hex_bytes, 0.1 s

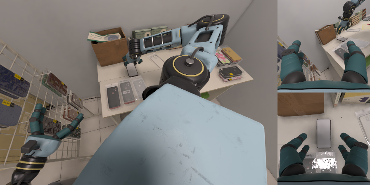R -48 504 549, -14 85 51, 96 1 26, 83, tips 19 -50 131, 19 50 131, -19 50 131, -19 -50 131. L -287 361 118, 11 7 99, 91 39 -13, 112, tips 19 66 131, 19 -66 131, -19 -66 131, -19 66 131. Camera 638, 0 86 50, 100 0 0

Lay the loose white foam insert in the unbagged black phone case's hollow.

done
